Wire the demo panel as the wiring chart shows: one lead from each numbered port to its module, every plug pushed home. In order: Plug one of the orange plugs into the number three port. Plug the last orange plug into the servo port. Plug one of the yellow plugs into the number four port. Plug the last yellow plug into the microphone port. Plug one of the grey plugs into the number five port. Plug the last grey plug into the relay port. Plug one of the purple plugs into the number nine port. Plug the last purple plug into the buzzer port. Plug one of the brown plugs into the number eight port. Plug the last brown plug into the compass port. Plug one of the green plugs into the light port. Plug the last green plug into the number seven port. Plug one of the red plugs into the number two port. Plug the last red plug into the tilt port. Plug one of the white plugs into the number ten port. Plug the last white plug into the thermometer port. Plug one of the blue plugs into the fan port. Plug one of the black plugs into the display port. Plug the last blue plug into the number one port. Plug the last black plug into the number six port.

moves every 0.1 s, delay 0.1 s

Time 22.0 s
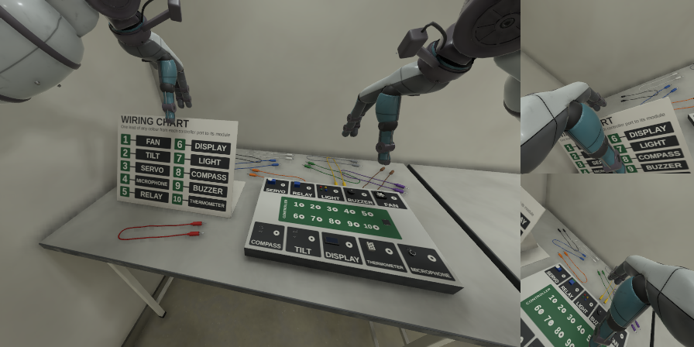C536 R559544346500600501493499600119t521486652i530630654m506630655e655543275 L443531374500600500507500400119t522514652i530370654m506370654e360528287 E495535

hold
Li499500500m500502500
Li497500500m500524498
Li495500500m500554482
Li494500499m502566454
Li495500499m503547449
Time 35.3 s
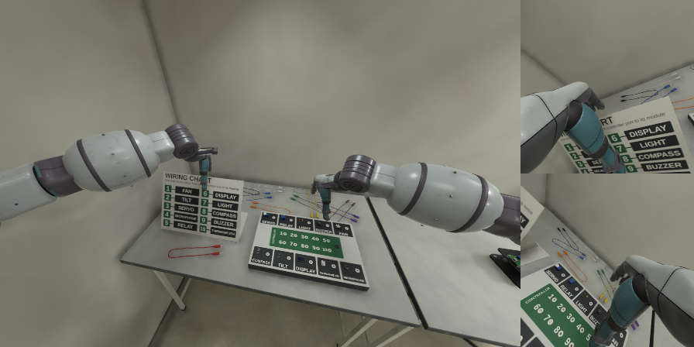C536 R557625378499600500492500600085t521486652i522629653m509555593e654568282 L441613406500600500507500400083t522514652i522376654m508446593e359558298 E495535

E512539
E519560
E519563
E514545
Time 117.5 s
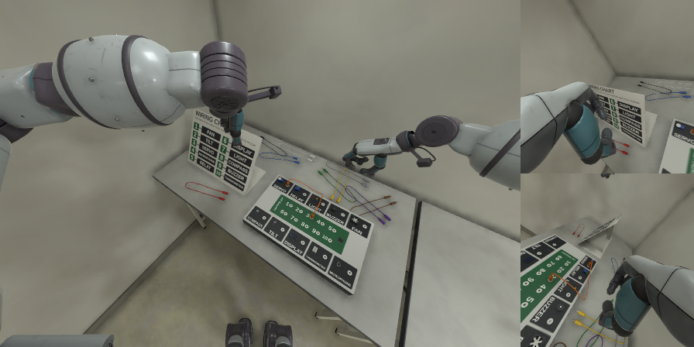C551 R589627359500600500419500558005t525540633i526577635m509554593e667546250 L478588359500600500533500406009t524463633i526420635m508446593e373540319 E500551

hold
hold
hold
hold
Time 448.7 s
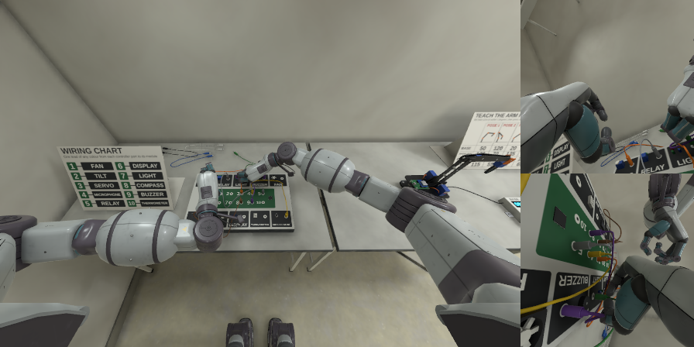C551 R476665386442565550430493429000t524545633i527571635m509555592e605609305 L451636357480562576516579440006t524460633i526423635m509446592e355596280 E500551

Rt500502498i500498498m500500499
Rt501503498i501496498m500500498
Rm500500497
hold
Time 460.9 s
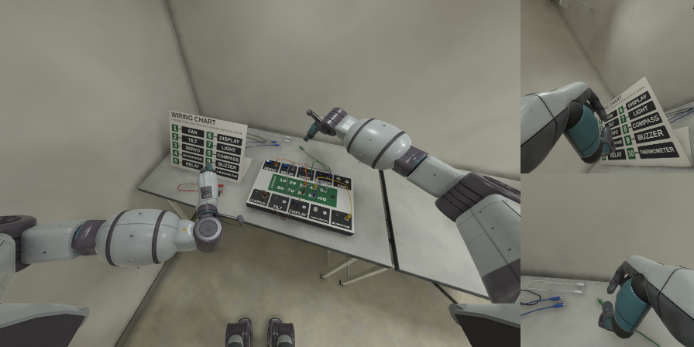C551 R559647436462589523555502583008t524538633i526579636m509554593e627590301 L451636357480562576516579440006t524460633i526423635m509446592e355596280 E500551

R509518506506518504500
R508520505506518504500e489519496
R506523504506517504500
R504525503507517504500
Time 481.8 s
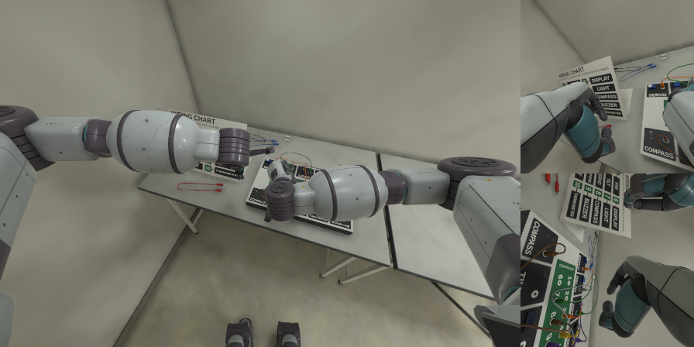C551 R528636360563559550447486584006t524539633i526577635m509554593e622583308 L478628357500600499534499406005t524460633i526423635m509446592e374556316 E500551

B454470499
B457472498
B465477499
B478485499
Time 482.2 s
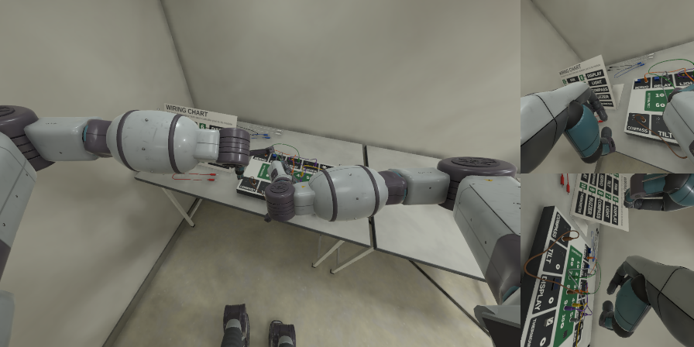C551 R527635362563559551447485583006t524539633i526577635m509554593e620583312 L477627359499600500534500406005t524460633i526423635m509446592e372556320 E500551

hold
hold
hold
hold
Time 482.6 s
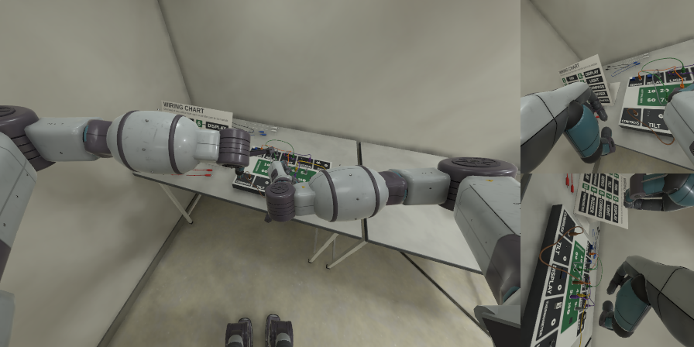C551 R527635361563559551447485583006t524539633i526577635m509554593e620583311 L477627358499600500534500406005t524460633i526423635m509446592e372556319 E500551

hold
hold
hold
hold
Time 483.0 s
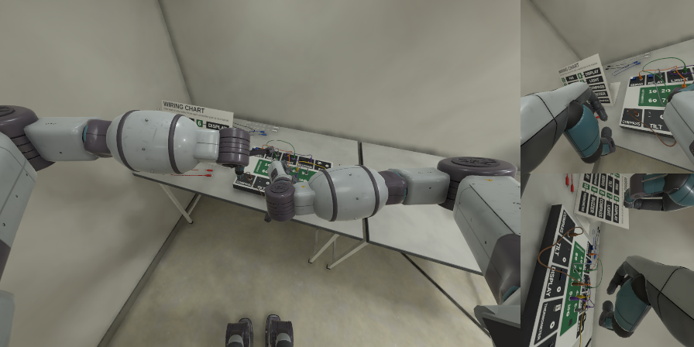C551 R528635361563559550447485583006t524539633i526577635m509554593e621583310 L477627358500600500534500406005t524460633i526423635m509446592e373556319 E500551

hold
hold
L482503510501502497500t500501500i500499500
L464507521502503494500t500503500i500498500
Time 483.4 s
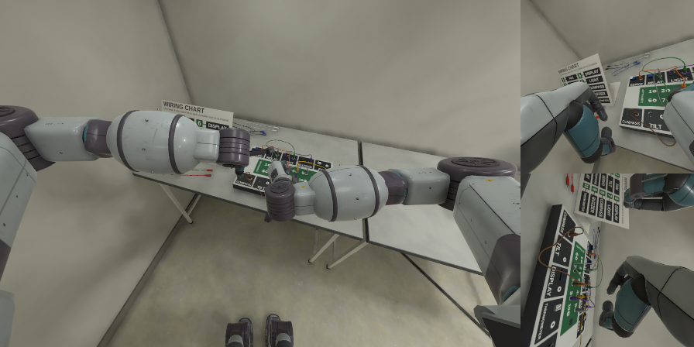C551 R528635361563559550447486583006t524539633i526577635m509554593e621583310 L477628358500600500534500406005t524460633i526423635m509446592e373556318 E500551

L450510527503504491500e449497453
L447511528504506489500e450496448
L447511529504507487500e452496444
L449511529504507486500e458498444
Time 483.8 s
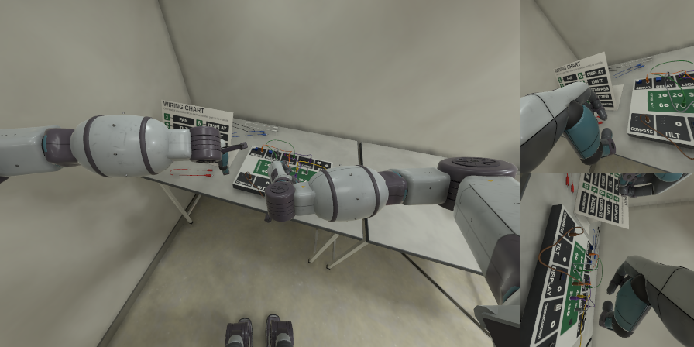C551 R528635361563559550447486583006t524539633i526577635m509554593e621583310 L461631368510599503528500404009t524463633i526421635m509446592e356555303 E500551

L449511530504508485500e465498448
L449512530504508484500e471498454
L448516528503508483500e478499462
L450517528503508483500e485498472
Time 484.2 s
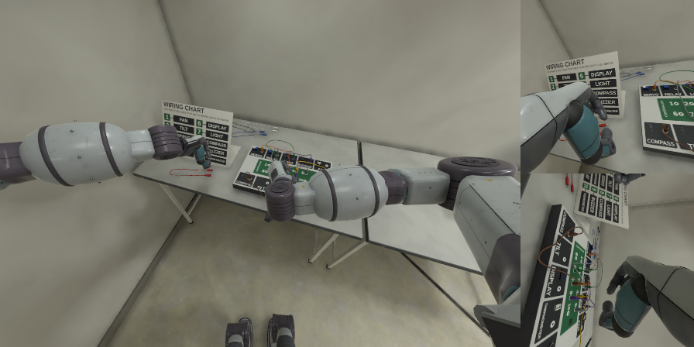C551 R528635361563559550447486583006t524539633i526577635m509554593e621583310 L442636381529596504517499401009t524463633i526421635m509445592e341554283 E500551

L458517524503506486500e492498484
L467517519502505489500e497496495
L473517515501504490500e501493503
L477518514501504491500e503497506
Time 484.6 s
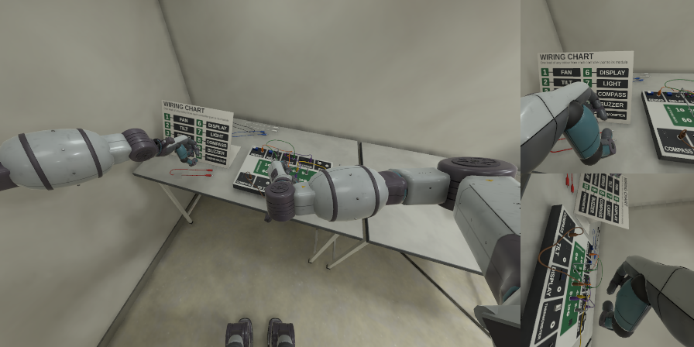C551 R528635361563559550447486583006t524539633i526577635m509554593e621583310 L427642390547588502506499400009t524463633i526421635m509445592e338553276 E500551

L482521511501503493500e504507506
L486526507501503494500e503520502
L488524507501503494500e503529498
L490526506501503494500
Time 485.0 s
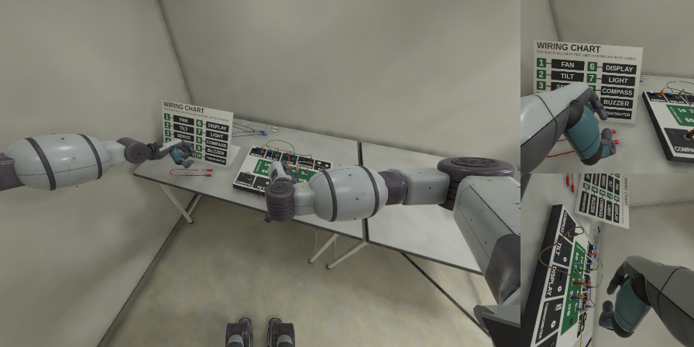C551 R528635361563559550447486583006t524539633i526577635m509554593e621583310 L419650394557582500501499400009t524463633i526421635m509445592e339555278 E500551

L494530504500502494500
L497535501500502494500
L499535501501503494500
L499536500501502496500
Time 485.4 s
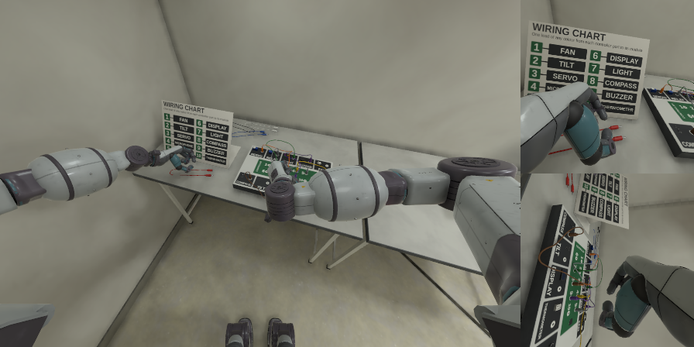C551 R528635361563559550447486583006t524539633i526577635m509554593e621583310 L417662396563577497497499400009t524463633i526421635m509445592e342571277 E500551

L500534499500501497500
L500522500
L500511500
hold
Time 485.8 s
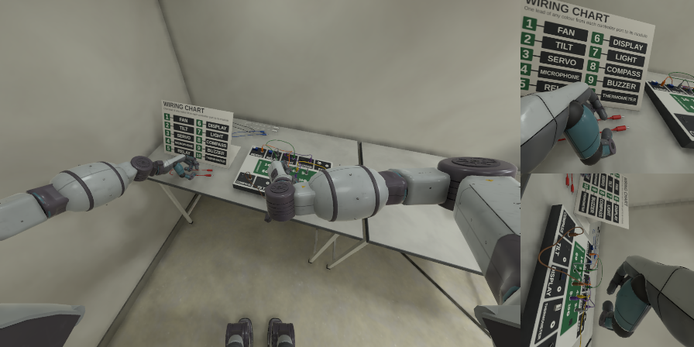C551 R528635361563559550447486583006t524539633i526577635m509554593e621583310 L417675396567574496494499400009t524463633i526421635m509445592e346585276 E500551

hold
hold
hold
hold
L514504502501497500500e502497506
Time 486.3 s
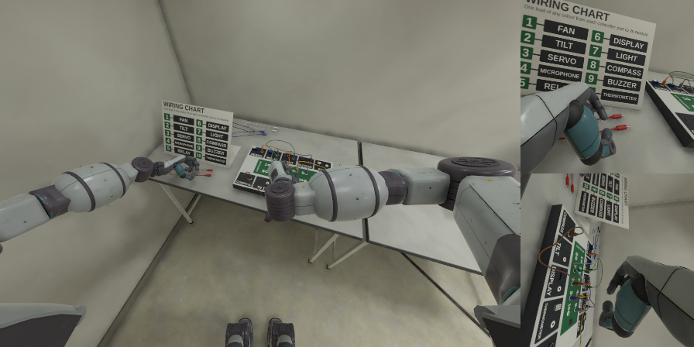C551 R528635361563559550447486583006t524539633i526577635m509554593e621583310 L417675396567574496495500400009t524463633i526421635m509445592e346585276 E500551

L527507504501494500500
L532510505501494500500
L525510505501496500500
L515512503
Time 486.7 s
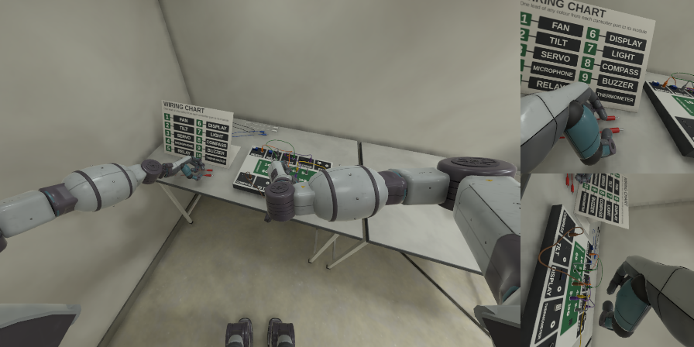C551 R528635361563559550447486583006t524539633i526577635m509554593e621583310 L425678398567574501501501400009t524463633i526421635m509445592e348584280 E500551

L506514500
L499510494
L498504489
L499502486
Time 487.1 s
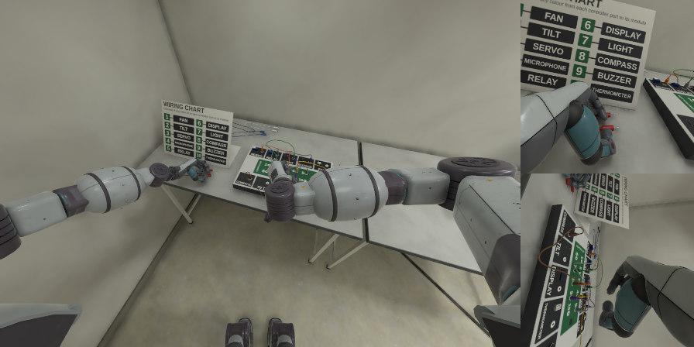C551 R528635361563559550447486583006t524539633i526577635m509554593e621583310 L429682398567574502502501400009t524463633i527421635m509445592e350587281 E500551

L499502485
L499502486
L499502488i499500500
L499500492
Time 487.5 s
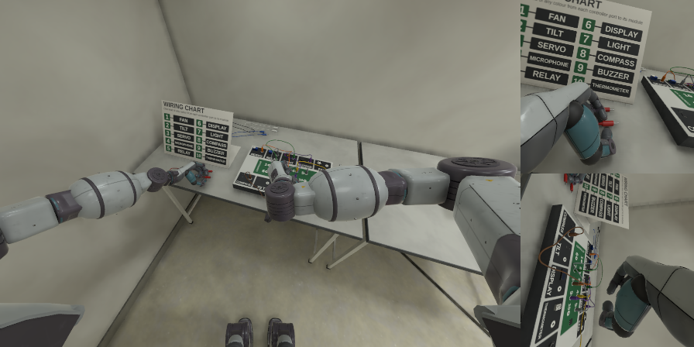C551 R528635361563559550447486583006t524539633i526577635m509554593e621583310 L428683392567574503502501400010t524463633i526421635m509445592e348586277 E500551

hold
hold
hold
hold
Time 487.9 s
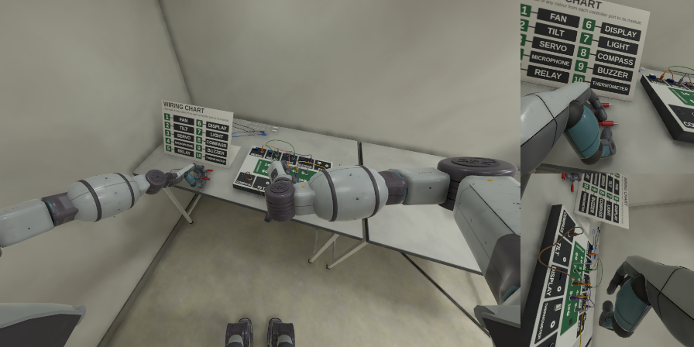C551 R528635361563559550447486583006t524539633i526577635m509554593e621583310 L428683390567574503502501400010t524463633i526421635m509445592e347586276 E500551

hold
hold
hold
L501502503500503500500
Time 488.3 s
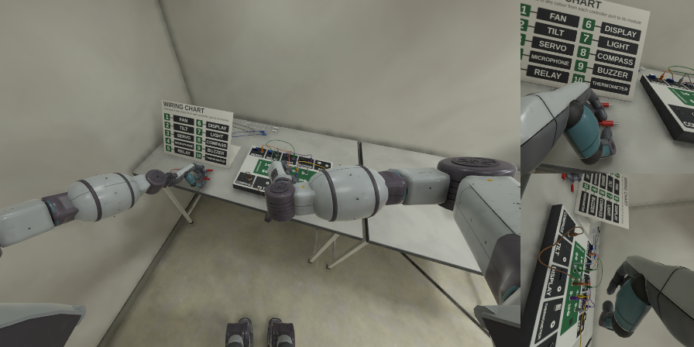C551 R528635361563559550447486583006t524539633i526577635m509554593e621583310 L428683390567574502502501400010t524463633i526421635m509445592e347586276 E500551

L503505505499507500500
L503507506499507500500
L502505506500504500500
L502505504
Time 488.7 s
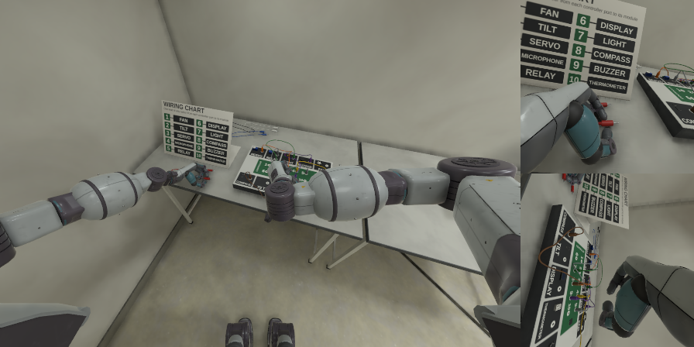C551 R528635361563559550447486583006t524539633i526577635m509554593e621583310 L429684392567574497495501400010t525463633i526421635m509446592e349590277 E500551

L501505502500501500500t498499500
hold
Li500499501
Lt497499501
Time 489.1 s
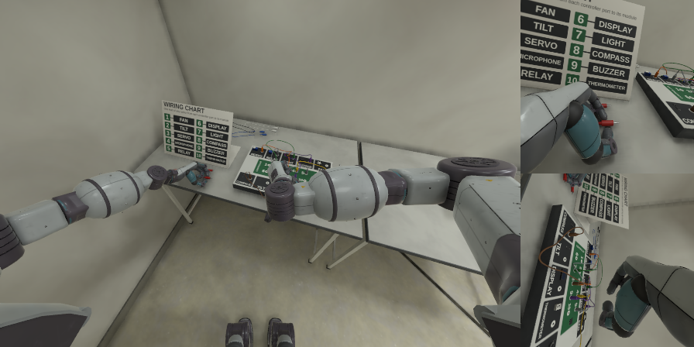C551 R528635361563559550447486583006t524539633i526577635m509554593e621583311 L429685393567574496493500400010t526464633i526422635m509446592e350592278 E500551

hold
Lt496498501
hold
Lt495498500
L501501501500501500500i499499501
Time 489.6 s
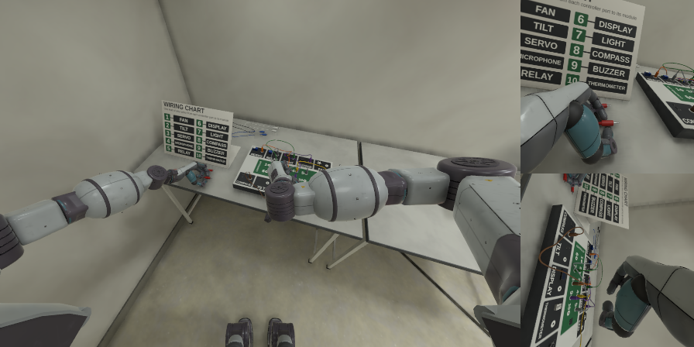C551 R528635361563559550447486583006t524539633i526577635m509554593e621583311 L429685393567574496493500400009t526463633i526421635m509445592e350592278 E500551

L501498501501503500500
L501498505501505500500
L502499507501506500500t497500500i500500499
L502502506t499500500e507504507
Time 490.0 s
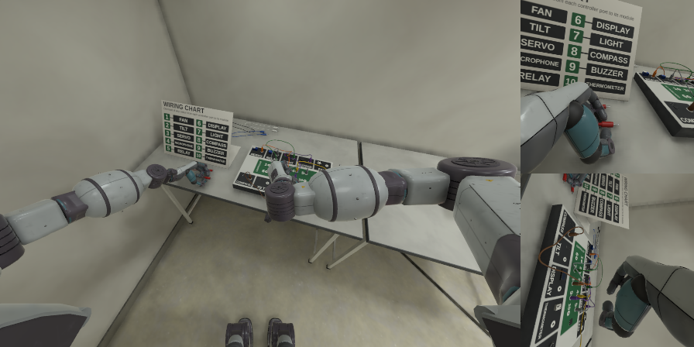C551 R528635361563559550447486583006t524539633i526577635m509554593e621583310 L429684393567574494490501401008t522462633i526420636m509445592e351592278 E500551

L501506502
L500506500t500501500
L500506499t500501500
hold
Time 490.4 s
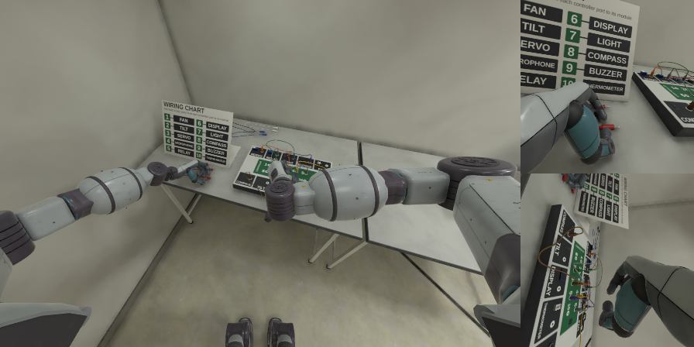C551 R528635361563559550447485583006t524539633i526577635m509554593e621583311 L429684395566574492486501401008t523461632i526421635m509445592e353593280 E500551

Lt499502502
hold
Lt498502502
Lt498502502
